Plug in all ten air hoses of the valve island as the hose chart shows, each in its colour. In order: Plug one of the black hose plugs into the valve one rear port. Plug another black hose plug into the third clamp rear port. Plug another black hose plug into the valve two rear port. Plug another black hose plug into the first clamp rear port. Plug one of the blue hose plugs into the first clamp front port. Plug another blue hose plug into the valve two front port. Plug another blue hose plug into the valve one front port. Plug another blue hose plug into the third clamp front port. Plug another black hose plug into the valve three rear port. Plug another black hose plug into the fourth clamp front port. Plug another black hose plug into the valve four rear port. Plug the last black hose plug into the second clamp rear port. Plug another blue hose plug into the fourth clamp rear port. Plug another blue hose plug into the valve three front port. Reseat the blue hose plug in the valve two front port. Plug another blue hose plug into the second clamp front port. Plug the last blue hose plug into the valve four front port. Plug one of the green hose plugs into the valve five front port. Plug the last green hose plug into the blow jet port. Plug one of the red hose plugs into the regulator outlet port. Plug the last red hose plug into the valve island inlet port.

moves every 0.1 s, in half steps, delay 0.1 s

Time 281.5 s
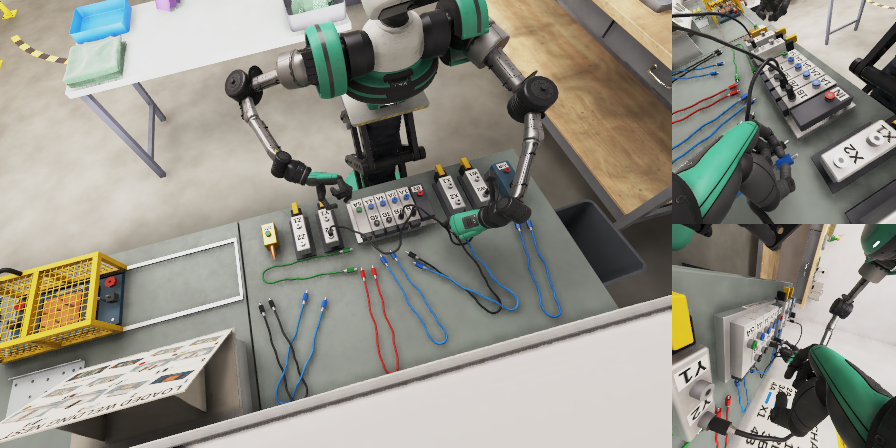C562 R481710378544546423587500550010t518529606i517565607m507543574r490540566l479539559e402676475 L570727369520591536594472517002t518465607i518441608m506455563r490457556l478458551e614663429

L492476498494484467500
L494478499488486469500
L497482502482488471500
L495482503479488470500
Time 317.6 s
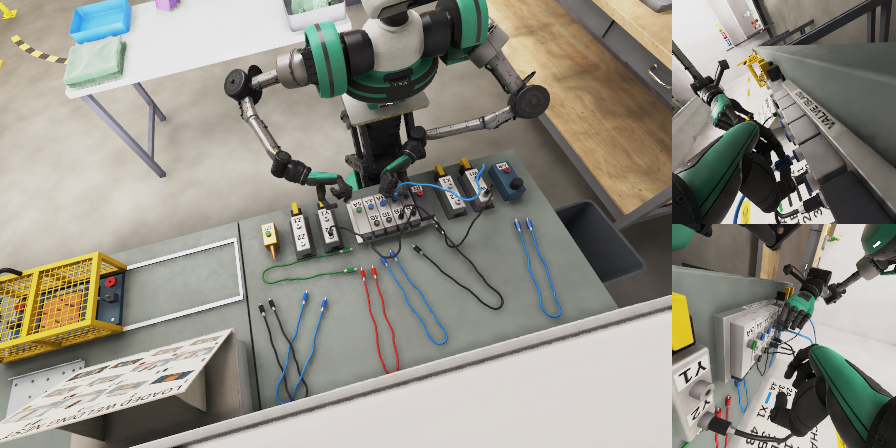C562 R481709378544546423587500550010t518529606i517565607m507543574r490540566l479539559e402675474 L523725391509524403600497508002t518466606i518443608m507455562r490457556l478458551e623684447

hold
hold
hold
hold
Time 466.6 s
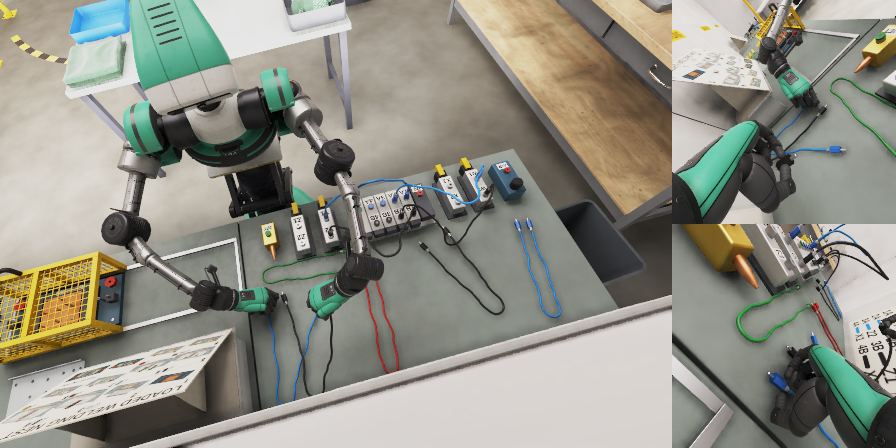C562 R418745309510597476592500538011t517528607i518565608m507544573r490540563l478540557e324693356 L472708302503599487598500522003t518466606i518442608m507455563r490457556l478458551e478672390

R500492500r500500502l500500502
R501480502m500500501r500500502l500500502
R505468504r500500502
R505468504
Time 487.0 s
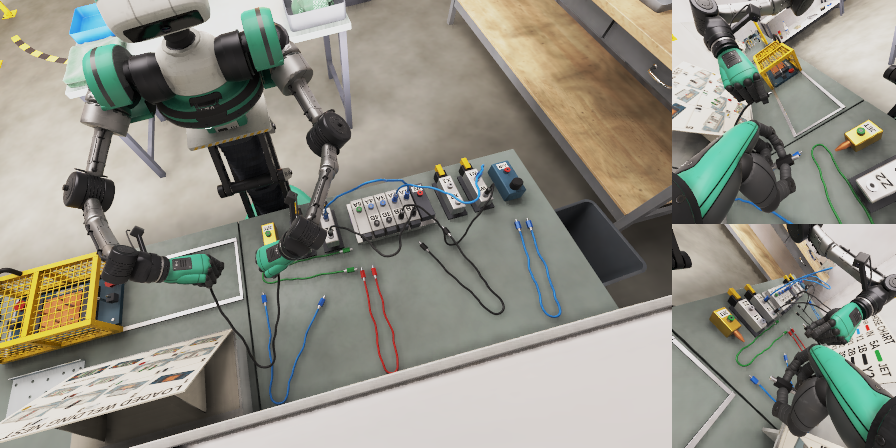C562 R397690317506599486592500539001t519535606i519557607m507545563r490543556l478542551e318660370 L440691328497599513597500525003t518466606i520442608m507455563r490457556l478458551e474659406

Re511502505 Lt501489494i500511492
R500502500 Lt500494497i499507495m500500499
Lt501495497i500507496
hold
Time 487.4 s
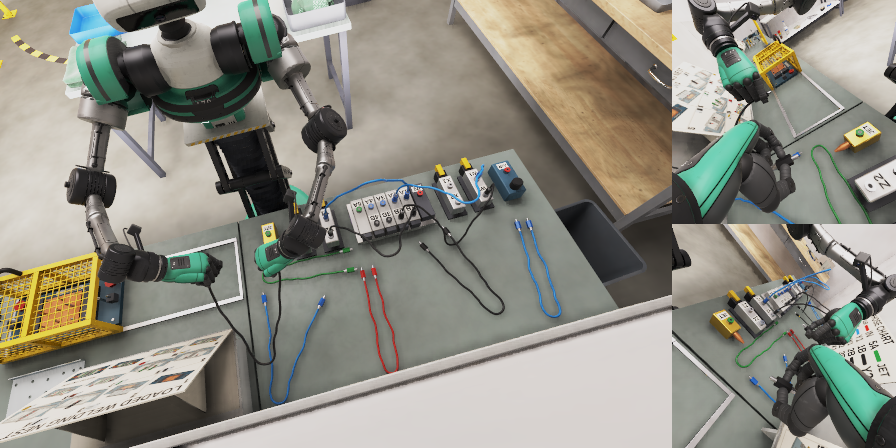C562 R397689317505599486592500539001t519535606i519557607m507545563r490543556l478542551e319660370 L440691328497599514597499525003t518466606i518442607m507455562r489457556l478458550e473658405

Li501506496
hold
hold
hold
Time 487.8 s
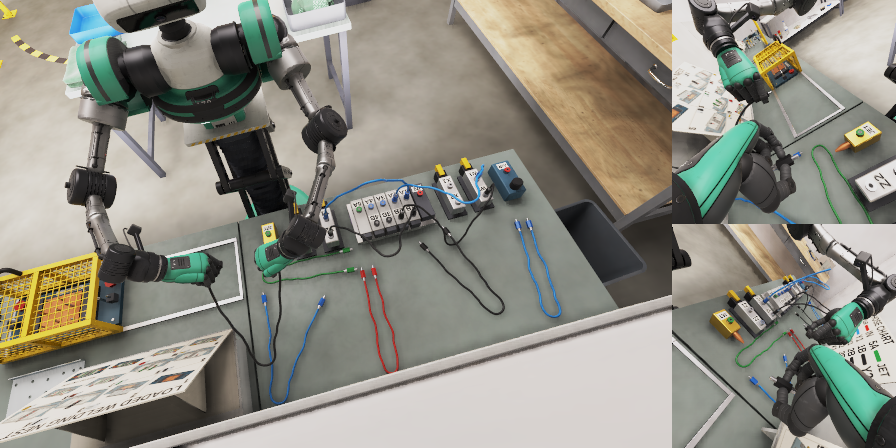C562 R397689317505599486592501539001t519535606i519557607m507545563r490543556l478542551e319660370 L440690329497599513597499525003t518466606i518442607m507455562r489457556l478458550e473658405

hold
hold
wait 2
R499498503494504502500 L498498504495496496500e503514508
R498498504488510504500 L496498505489492491500
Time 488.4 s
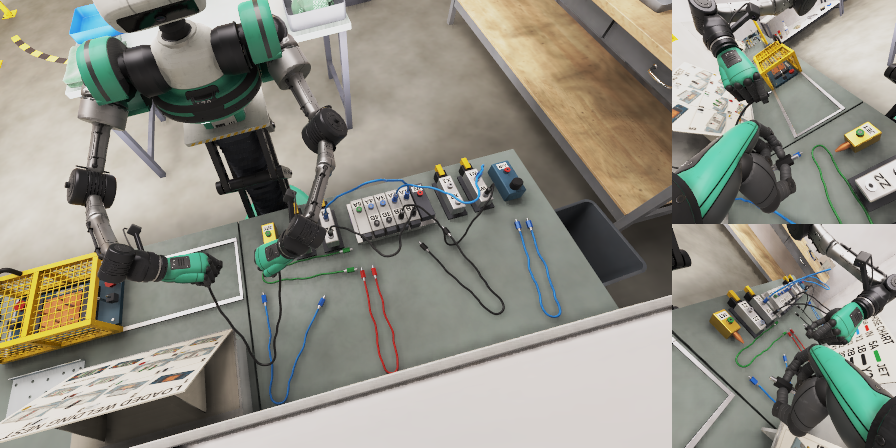C562 R397689317505599485593501538001t519535606i519557607m507545563r490543556l478542551e318660371 L440690328498599512597499525003t518466606i518442607m507455562r489457556l478458550e473659406

R496500508479514505500 L497500507483488483500
R496500512473516507500 L497498509480486478500
R496500512471518508500 L495500511478484476500
R496500512472520509500 L494500512477484477500
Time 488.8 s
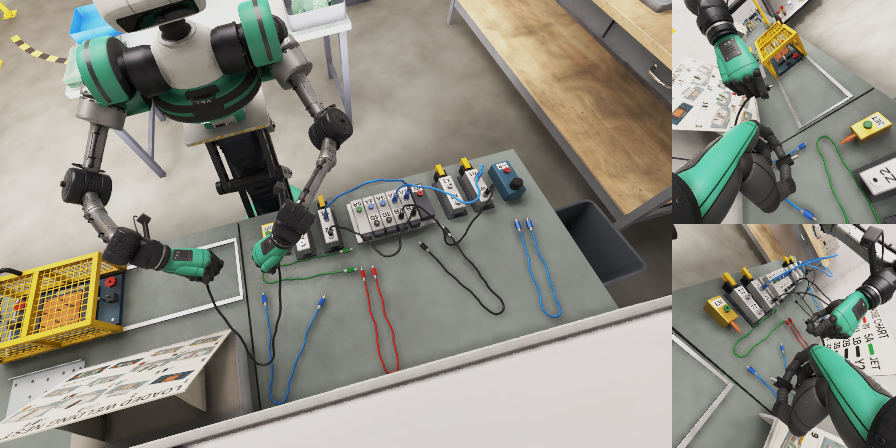C562 R396689318499596471595510529001t519535606i519557607m507545563r490543556l478542551e313661373 L440690329509600502594491534003t518466606i518442607m507455562r489457556l478458550e477662410

R496502512472520509500 L495502513477484477500
R497504514471518508500 L495500513478484476500
R497502514471518508500 L496500512477484474500t500494498i502507496m500500501
R496504515471518508500 L495502513477484474500t500493497i502508495
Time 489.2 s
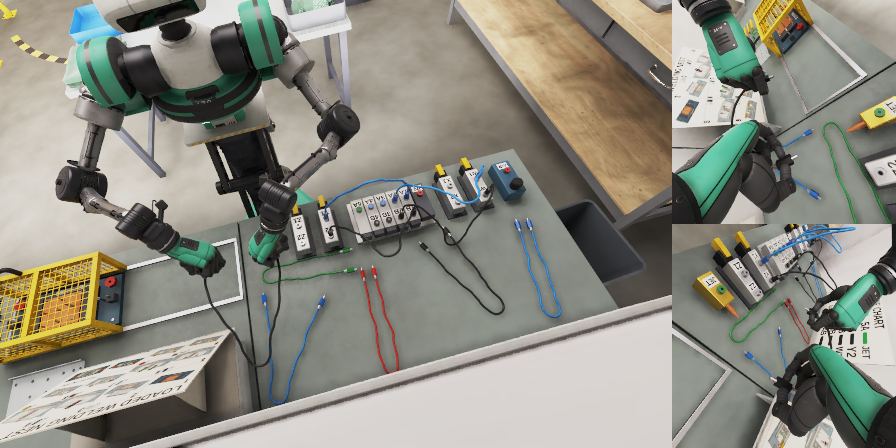C562 R395690320487587452597520511001t519535606i519557607m507545563r490543556l478542551e307663376 L439690331529595487586481548003t518466606i518442607m507455562r489457556l478458550e482666417

R494504516471520511500 L497502517476484475500
R496506515471520511500 L496502515477484477500t500490496i501510495
R496506515472518509500 L496502515478486476500t500493497i501508496
R496506515471518508500 L496504515478486476500t500491496i501509495
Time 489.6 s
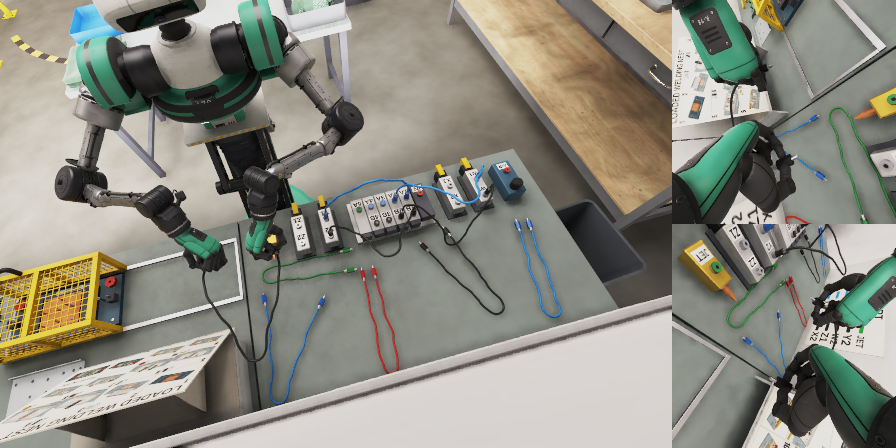C562 R393690322475575438596527493001t519535606i519557607m507545563r490543556l478542551e305665377 L439691334546586476576476560003t518466606i518442607m507455563r489457556l478458550e485668421

R494506516471518508500 L497504517477484474500t501493497i502508496
R495506518470520509500 L495504518477484474500
R495506518471520511500 L495504518477484474500t501491496i502509495
R497506517472518509500 L495506518476484475500t501492496i501508495
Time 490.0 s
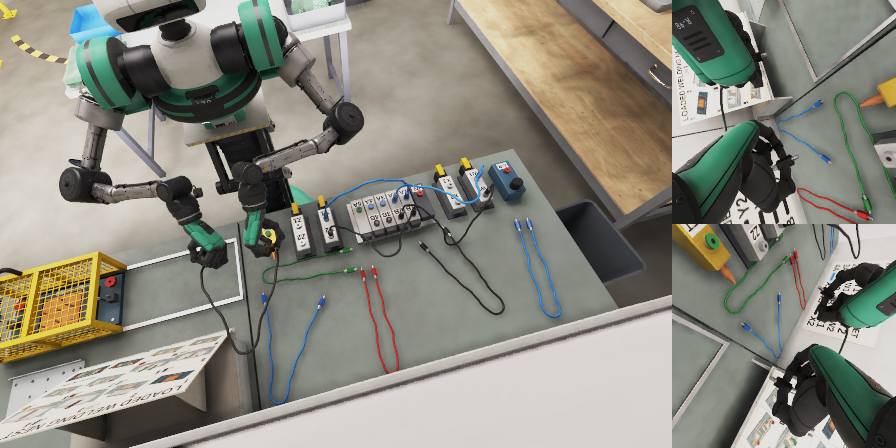C562 R391691325462559429592529474001t519535606i519557607m507545563r490543556l478542551e307668379 L439691337563572470564474572003t518466607i519442607m507455563r489457556l478458550e485670422

R497506517473514507500 L495506518477484477500t500492497i500507496
R494508516473510504500 L495506518477486477500t501491496i501509495
R491508518477496499500t501515492i503485491 L499504520480502485500t501489495i502510494
R489506520481480494500 L502504523481520494500t502487493i503512493
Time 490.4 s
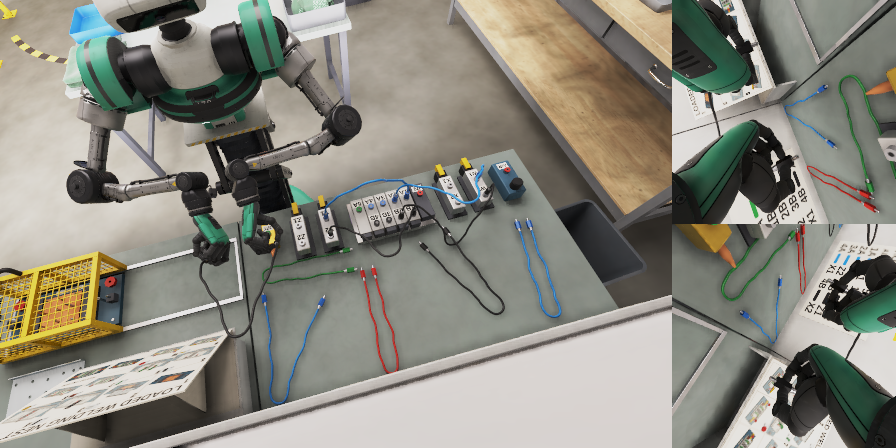C562 R390692328457545422590525464001t519535606i519557607m507545563r490543556l478542551e307671381 L439692340574557464556477580003t518466607i519442607m507455563r489457556l478458550e484672424

R486508522484472491500e431484526 L505504525483530500500t502485492i503513492
R487508524483470490500 L504506527484532501500t501487493i500512493
R484510523483470490500 L507506527484532501500t502488493i497510494
R484510523485470489500 L507508527484534501500t502490495i501508496
